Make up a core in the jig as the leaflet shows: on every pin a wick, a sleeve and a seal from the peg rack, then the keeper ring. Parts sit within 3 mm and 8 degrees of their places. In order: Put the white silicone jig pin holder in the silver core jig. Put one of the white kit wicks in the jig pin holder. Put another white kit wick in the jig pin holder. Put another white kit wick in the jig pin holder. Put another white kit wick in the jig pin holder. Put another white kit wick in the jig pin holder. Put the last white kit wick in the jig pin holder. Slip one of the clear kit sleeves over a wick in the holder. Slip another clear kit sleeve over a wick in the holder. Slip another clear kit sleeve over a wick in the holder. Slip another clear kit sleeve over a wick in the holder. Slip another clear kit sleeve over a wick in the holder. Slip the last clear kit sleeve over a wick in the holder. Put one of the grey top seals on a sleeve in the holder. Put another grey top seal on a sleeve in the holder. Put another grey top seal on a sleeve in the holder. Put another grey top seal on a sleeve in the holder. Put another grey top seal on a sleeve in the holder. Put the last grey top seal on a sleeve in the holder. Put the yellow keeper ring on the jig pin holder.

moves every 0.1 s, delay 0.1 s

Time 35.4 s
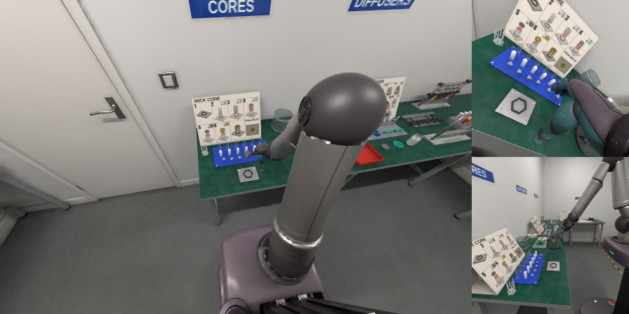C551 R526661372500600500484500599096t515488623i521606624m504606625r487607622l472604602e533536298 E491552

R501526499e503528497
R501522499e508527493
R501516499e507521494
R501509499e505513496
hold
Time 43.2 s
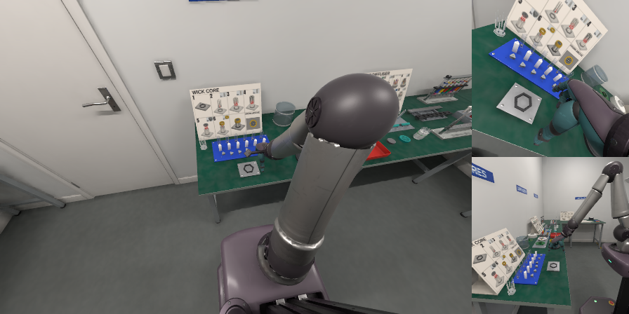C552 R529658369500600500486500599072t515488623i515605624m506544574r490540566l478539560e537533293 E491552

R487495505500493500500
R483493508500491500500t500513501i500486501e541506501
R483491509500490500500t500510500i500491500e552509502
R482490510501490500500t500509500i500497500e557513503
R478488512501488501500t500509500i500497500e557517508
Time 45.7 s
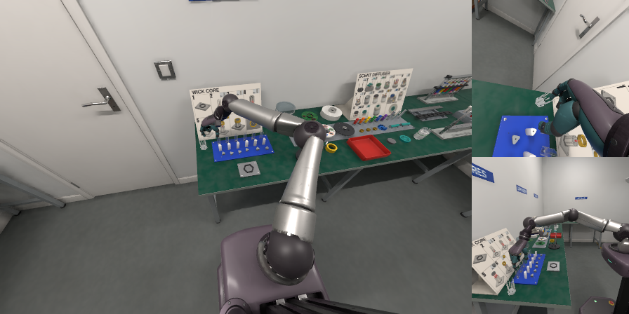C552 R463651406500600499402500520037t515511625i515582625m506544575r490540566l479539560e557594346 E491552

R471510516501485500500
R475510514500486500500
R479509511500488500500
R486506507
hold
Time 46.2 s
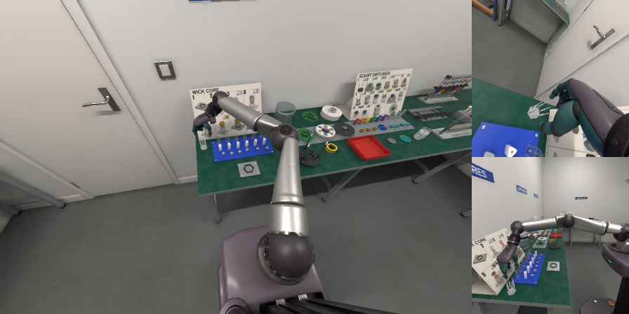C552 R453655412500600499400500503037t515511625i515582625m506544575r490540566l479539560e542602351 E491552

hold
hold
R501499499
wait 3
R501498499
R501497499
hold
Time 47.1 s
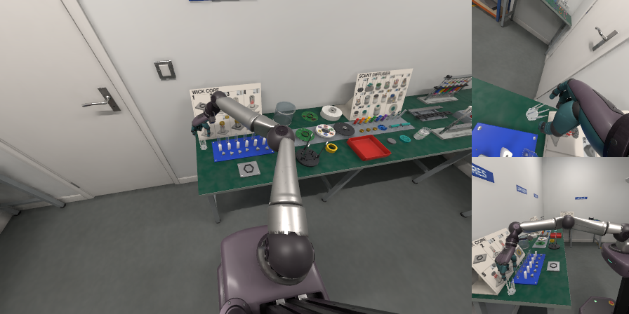C552 R453655412500600500400500502037t515511625i515582625m506544575r490540566l479539560e541602351 E491552

hold
hold
R501500499
R500503500
R499508500
R497512501e496512501
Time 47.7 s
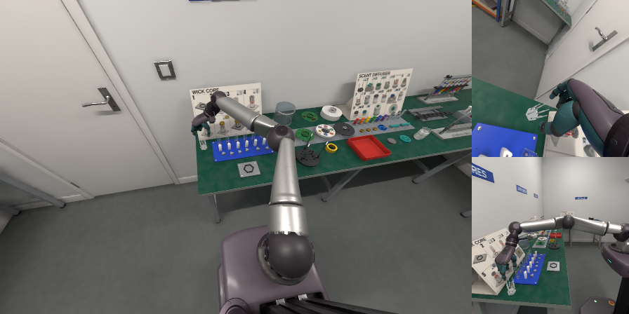C552 R452656412500600500400500502037t515511625i515582625m506544575r490540566l479539560e540603351 E491552

R497516500
R497517500
R498517499
R499516499
R500514499
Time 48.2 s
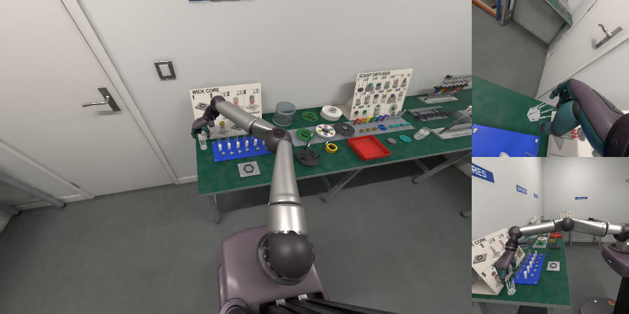C552 R451662412500600500400500502037t515511625i515582625m506544575r490540566l479539560e539607351 E491552

R500509499
hold
hold
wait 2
Rt500506500i500495500
hold
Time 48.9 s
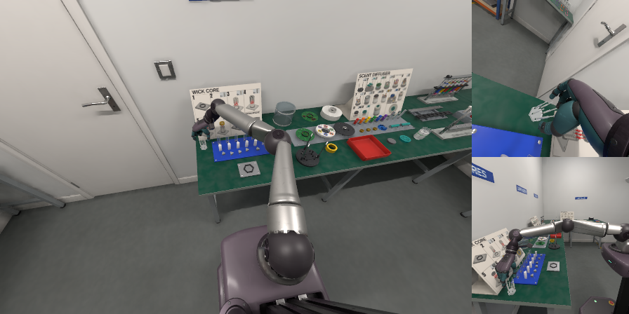C552 R451665412500600500400500502037t515511625i515582625m506544575r490540566l479539560e539608351 E491552

Ri500495500
Rt500504500i500495500
Rt500504500i500495500
Rt500504500i500495500
Rt500505500i500495500
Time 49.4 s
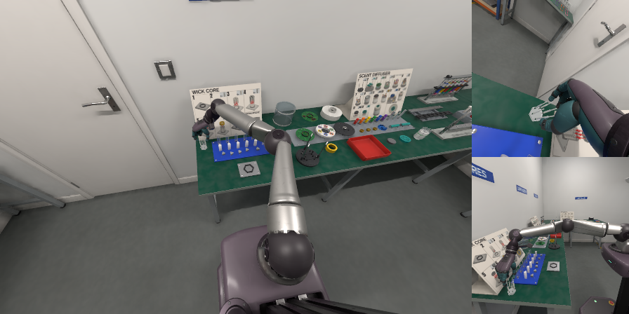C552 R451665412500600500400500502025t515519625i515574625m506544575r490540566l479539560e539608351 E491552

Rt500505500i500495500
Rt500505500i500495500
Rt500502499i500498499
Rt500505499i500494499m500500497r500500498l500500498
Rr500500497
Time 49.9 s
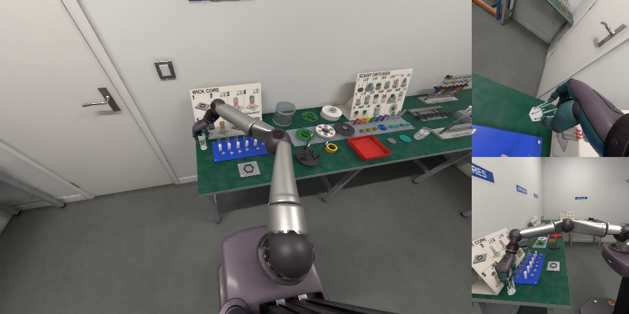C552 R451665412500600500400500502018t515524625i515570625m506544575r490540566l479539560e539608352 E491552

Rt500504499m500500497r500500497l500500497
Rt500503500i500498500m500500497r500500497
Ri500497501m500500503r500500503l500500502
Rt500502501r500500503
Rt499503500i500496500
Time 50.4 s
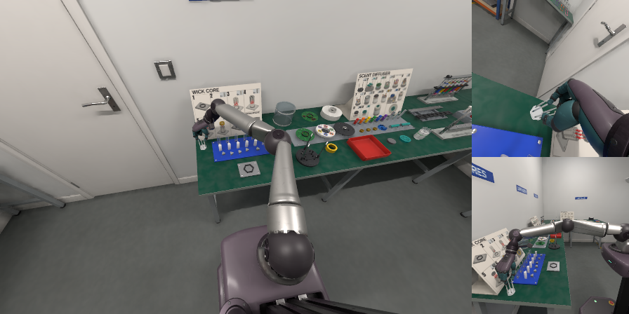C552 R451665412500600500400500502010t516529624i516564626m506543572r490540564l479539558e539608351 E491552

Rt499504500i500494500
Rt499505500i500494500
Rt500504500i501494500
Rt500504500i501493500
Rt500504500i501494499
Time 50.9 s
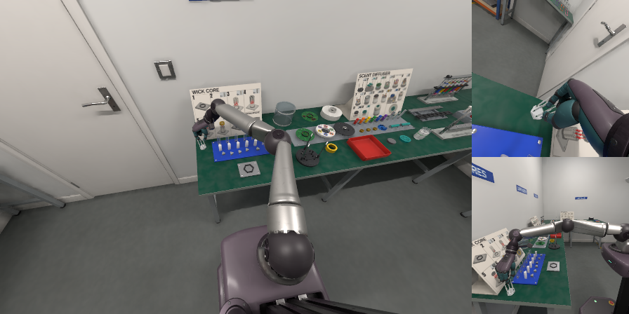C552 R451665412500600500400500502000t515535624i516556626m506543574r490540566l478539559e539608351 E491552

Rt500504500
Rt500504500
Rt500502499
Rt501504498i501494498m500500498r500500498l501500499
Rt501503499i501495499m500500497r500500497l501500497
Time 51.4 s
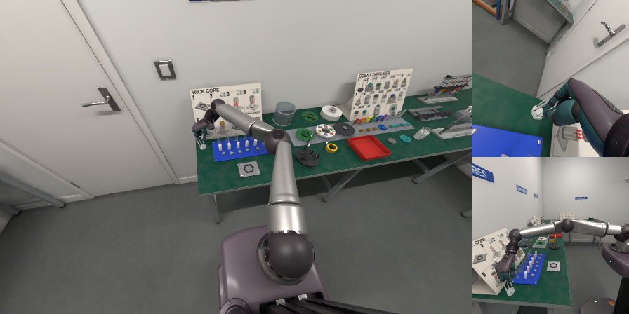C552 R451665412500600500400500502000t515538624i517552625m506543574r490540566l478539559e539608351 E491552

Rm500500497
Rm500500497r500500497l500500498
Rt500503499m500500497r500501498l500501498
R501498499i500497499m500500497
R501497499r499501499
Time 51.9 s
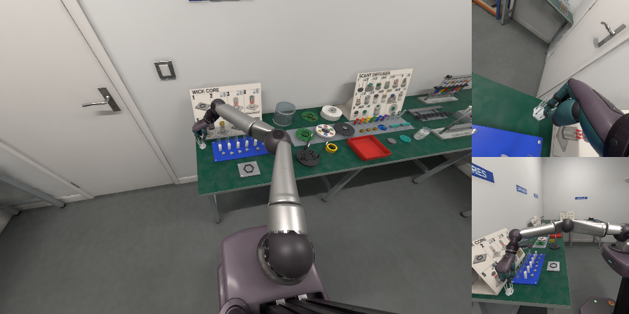C552 R451665412500600500400500502000t515540624i517549625m506544569r490540561l479540555e539608351 E491552

R501495499
R501494499t500504499
R501494499
R501494500
R501493499
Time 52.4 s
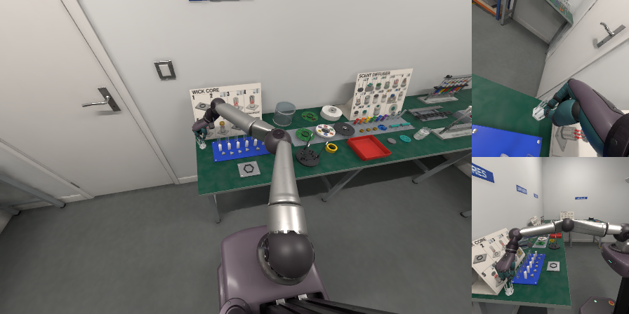C552 R451664412500600500400500502000t515540624i517548625m506544568r490541561l479540555e539607351 E491552

R501493499t501504499
R501492498
R502493499
R501492499
R501493499t500505499
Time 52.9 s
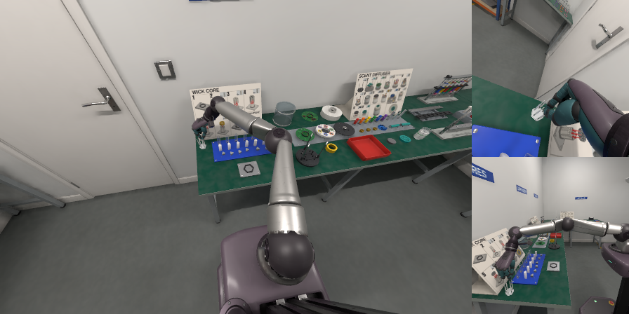C552 R451661412500600500400500502000t515540624i517548625m506544568r490541561l479540555e539606351 E491552

R501492499t501506499i501496499r500501499
R501492499m500500499l500500499
R501492499t501506498
R501493499t501507498i501494498r500500499
R501493499t501508497i501492497m500501498r500500498l500500499
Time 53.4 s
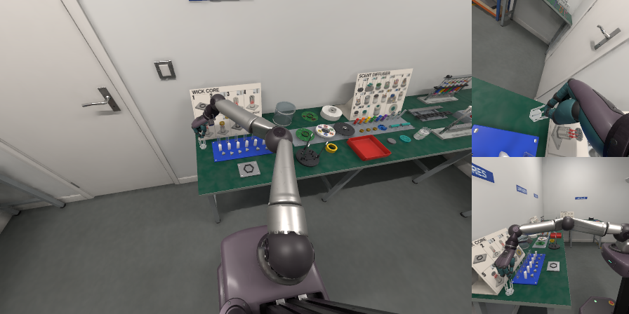C552 R451658412500600500400500502000t515542624i518549625m506544567r490542560l478540554e539604351 E491552

R501493500r500501498l500501498
R501494500t500505498i500495498r500501499l501500499
R500495500t501506498i501494498m500500501r500500501l501500500
Rt501509497i501491497m500499500r500500501
Rm500500499r500500499l500501499
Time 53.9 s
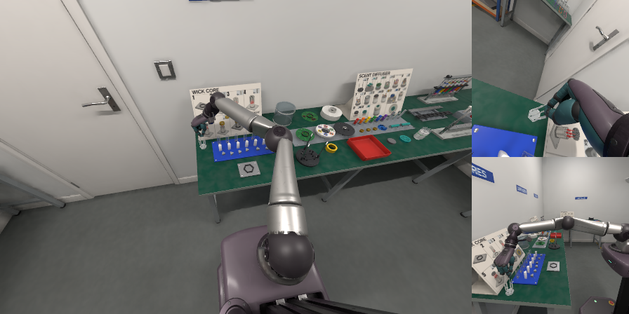C552 R451656413500600500400500502000t514542624i517549625m506544566r490542559l479541553e539604351 E491552

Rt501507498i501494498r500501498
Ri501494498l500500499
Rt502506498r499500500
Rt502504499i501496499m500500502r500499502l501499502
Rt501504499i500497499m500499503r500499503l501499503
Rt501504499i500498499m500499504r500499503l501499503
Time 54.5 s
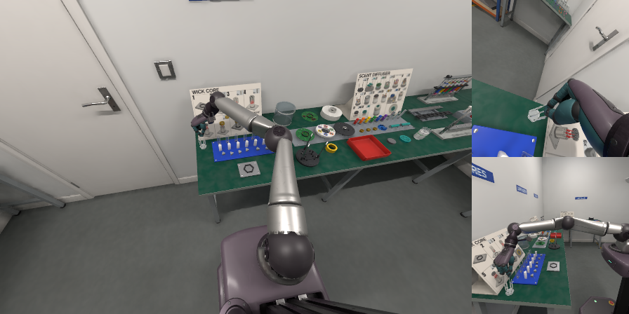C552 R451656413500600500400500502000t514541624i517549625m506544567r490542559l479540554e539604351 E491552

Rt501503499m500499504r500499503l500499503
Ri500499500m500500503r500500502
Rt501498501i500505502m500500506r500500502
Rt500483503i498526505m499503524
Rt499466502i503545502m498524545r500500502l500500501
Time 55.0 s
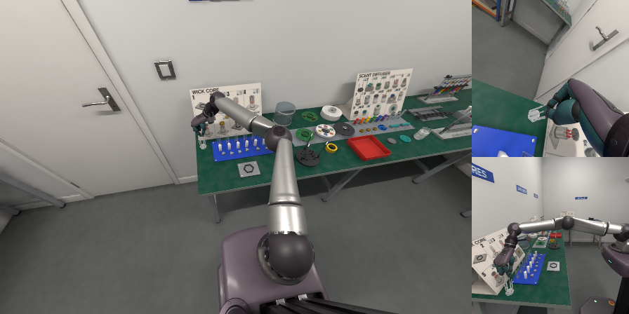C552 R451656413500600500400500502000t515536626i517556627m506543579r490541563l479539557e539604351 E491552

Rt501459500i506547499m500550548r500500502l500500502
Rt501467497i506528497m501557529r500499503
Rt501478495i505516496m502539508r500500502l500500502
Rt500489497i502507498m501519499r500499501
hold
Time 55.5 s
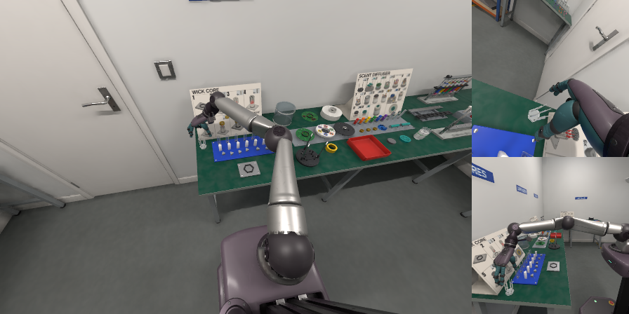C552 R451656413500600500400500502096t515490623i523605625m506604625r490541566l478539559e539604351 E491552

hold
Rt500502500i500499500m500499500
R500500500500497500500t500516501i500488501m500488500
R500502502500494500500t500516501i500486501m500487500
R499506503500491500500t500514500i500487500m500488500
R499509504500488500500t500513500i500488500m500488500
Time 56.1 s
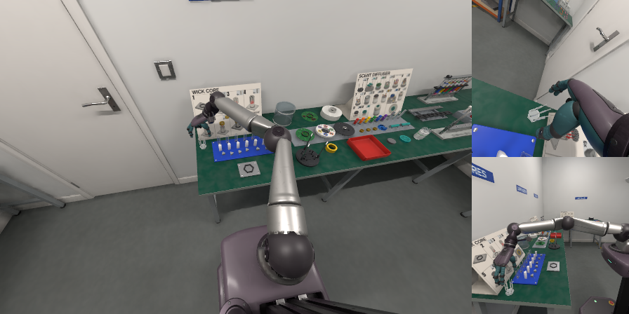C552 R451657413500600500400500498076t515503624i523593625m506595625r490540566l478539560e536605351 E491552

R500511503500486500500t500508500i500488500m500488500
R500512503500485501500t500507500i500495500m500489500
R501511501500487501500i500496500m500495500
R501511500500489500500i500499500m500501500
R501513499t500506500i500496500m500499500r500501498l501500498
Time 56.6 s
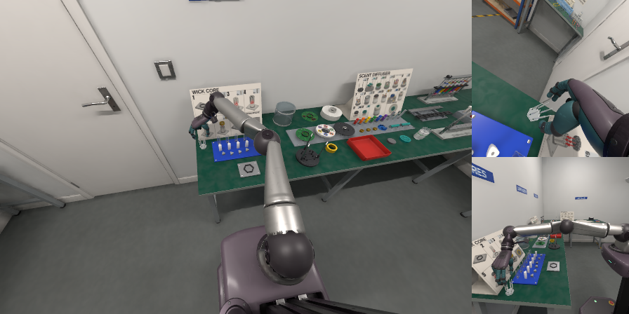C552 R450661415500600500402500480052t515514624i523581625m506581625r490540566l478539560e527610352 E491552

R502514499t500501500i500499500m500498500r500501500l501500500
R501515499t500505500i500497500m500495500r500500499l500500499
R502515500t500497500i500501500m500499500r500500501l500500501
R501513500
R501510499i500501500r500500501
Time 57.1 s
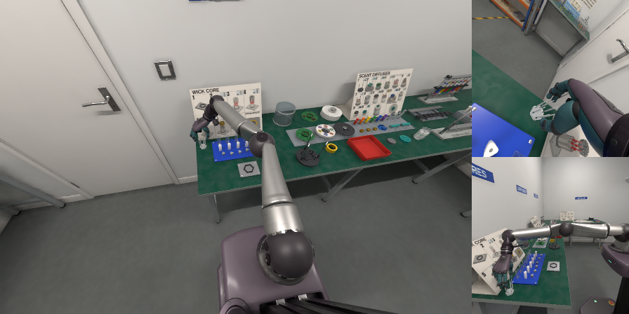C552 R451667415500600499403500476047t515517624i523579625m506578625r490540565l479539559e525613352 E491552

R501506499
R501504499
hold
hold
hold
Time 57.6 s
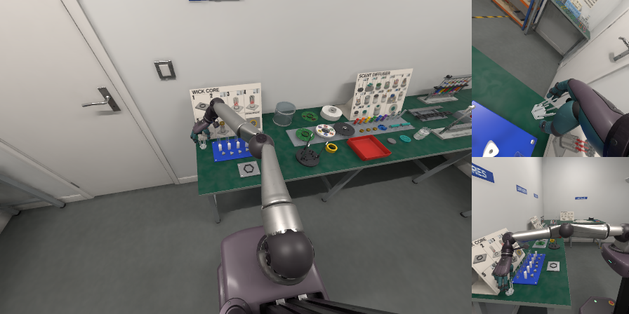C552 R451670415500600500403500476050t515514624i523579625m506579625r490540566l479539559e525614352 E491552

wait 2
Rt500506500i500494500m500494500
Rt500503500i500499500m500499500
Rt500507500i500497500m500497500r500500498l500500498
Rt500504500i500495500m500495500r500500501l500499500
Rt500504500i500495500m500495500r500500501l500500501
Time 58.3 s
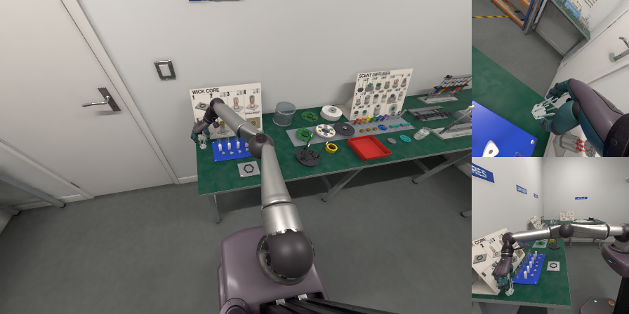C552 R451670415500600500403500476039t515520624i523575625m506575625r490540565l479539558e525614352 E491552

Rt500503500i500495500m500495500r500500501l500500501
Rt500501500i500499500m500499500
Rt500504499i500498499m500498499r500500499l500500499
Rt500502500i500498500m500498500l501500500
Rt500503500i500498500m500498500
Rt500505500i500497500m500497500r500500497l500500498
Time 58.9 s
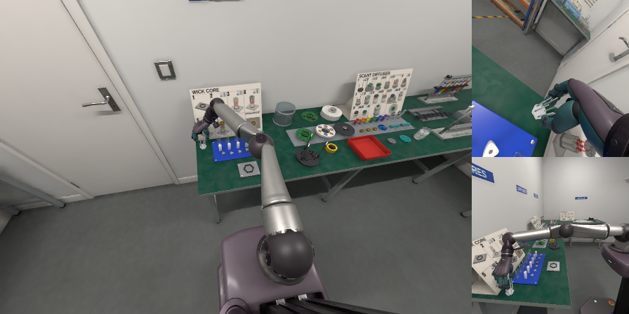C552 R451670415500600500403500476030t515524624i523570625m506569625r490540566l479539559e525614352 E491552

Rt500506499i500497499m500497499l500500497
Rt500506499i500496499m500496499r500500497
Rt500503500r500500497l500500498
Rt500501500i500499500m500498500l500501498
Rm500499500r500501498
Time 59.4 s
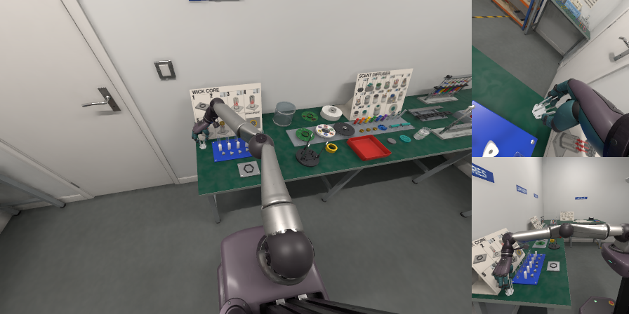C552 R450670415500600500403500476024t515527624i524566625m506567625r490540561l479539556e525614352 E491552

Rt500500499i500501500r500501500
Ri500501501m500499500r500501501l500500501
Rm500500501r500500502
Rt500500501l500499502
Ri500499500m500500499r500500502
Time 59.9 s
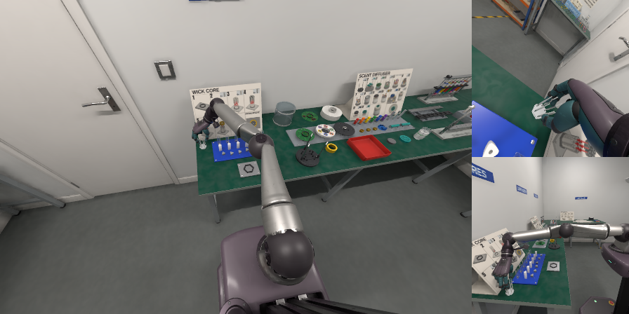C552 R450670415500600500403500476026t515526624i524568626m506567626r490541562l479540556e525614352 E491552

Rt500502500i500498499m500499499
Rt500505499i500497499m500498499r500500499
Rr500500498l500501498
Rt500505499i500497500m500496499r500500497
Rl501501498
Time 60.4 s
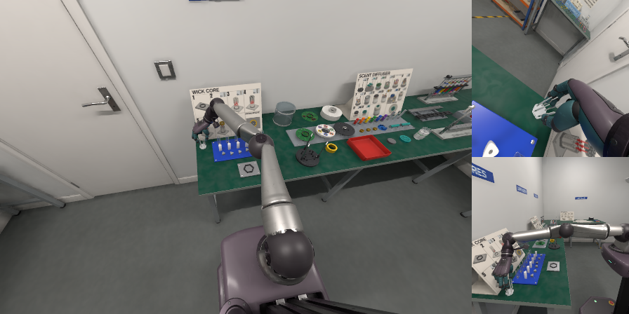C552 R451670415500600500403500476024t515527624i524566625m506567625r490541562l478540556e525614352 E491552

Rr500501498
Rl500500499
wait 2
R501495499
R501490499t501504499
R502483498
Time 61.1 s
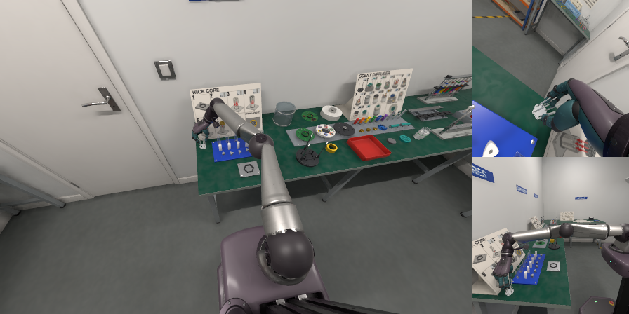C552 R451669415500600500403500476024t515527624i524565625m506566625r490542559l478540554e525613352 E491552

R503479497
R503477495501501501500t500505499e510492501
R503477493e513492502
R505479489500501500500
R509479485500501500500
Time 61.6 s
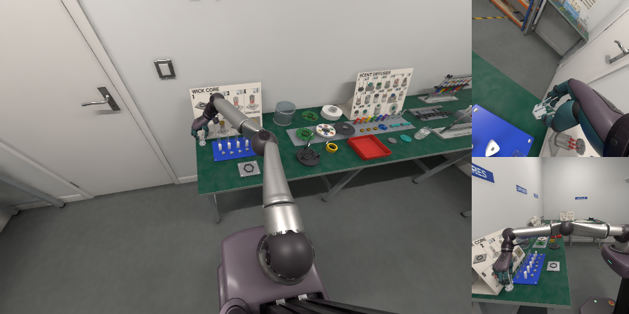C551 R452660417500600500403500477024t515527624i524565625m506566625r490542559l478540554e530608355 E491552

R514482481
R519483477
R522485473500501501500
R524487470
R525489469499501500500
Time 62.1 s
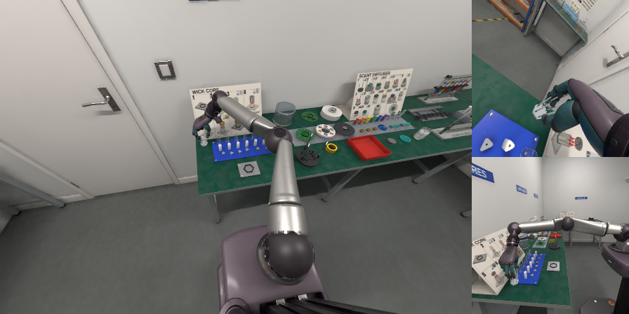C552 R457655406500600500403500478024t515527624i524565625m506566625r490542559l478540554e545604350 E491552

R526491470499501500500e542491490
R527494473e539494490
R527496476500501500500e537496489
R530498479500501500500
R533500479
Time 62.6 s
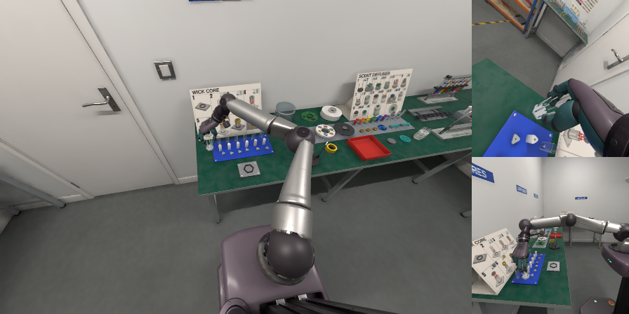C552 R467653395500600500402500479024t515527624i524565625m506566625r490542559l478540554e561601346 E491552

R537500479500501500500
R540500478
R544501477e542500478
R546502478499501500500
R548502478
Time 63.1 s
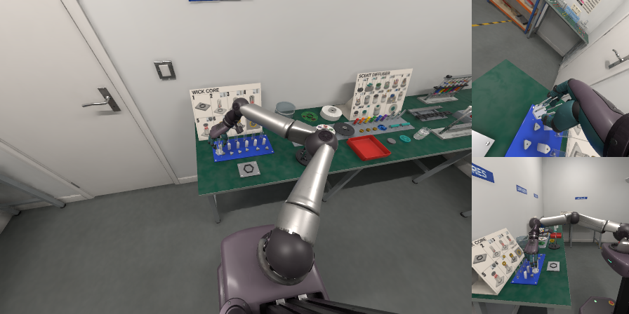C552 R482653387500600500402500480024t515527624i524565625m506566625r490542559l478540554e578600338 E491552

R548502479
R547503479500501500500
R545504480e536504470
R542505481500501500500e532505472
R539505484e528506474
